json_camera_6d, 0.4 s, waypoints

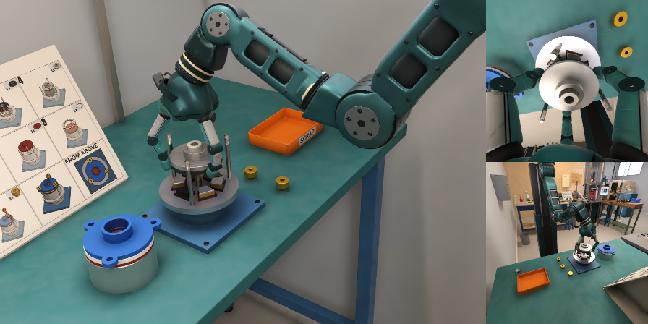R -83 -5 1033, 6 86 51, 99 -12 9, 83, tips 0 -48 152, 46 27 152, -41 24 152. Base. Camera 1494, -6 -86 -51
{"arm": {"position": [-0.083, -0.005, 1.033], "rotation": [-0.140, -0.496, 0.857, 0.988, -0.120, 0.092], "gripper": 0.083, "thumb": [0.000, -0.048, 0.152], "index": [0.046, 0.027, 0.152], "middle": [-0.041, 0.024, 0.152]}, "base": [0.000, 0.000, 0.000]}

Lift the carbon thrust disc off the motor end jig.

{"arm": {"position": [-0.122, -0.061, 0.983], "rotation": [-0.215, -0.486, 0.847, 0.975, -0.156, 0.158], "gripper": 0.068, "thumb": [0.000, -0.035, 0.150], "index": [0.024, 0.014, 0.148], "middle": [-0.020, 0.012, 0.147]}, "base": [0.000, 0.000, 0.000]}
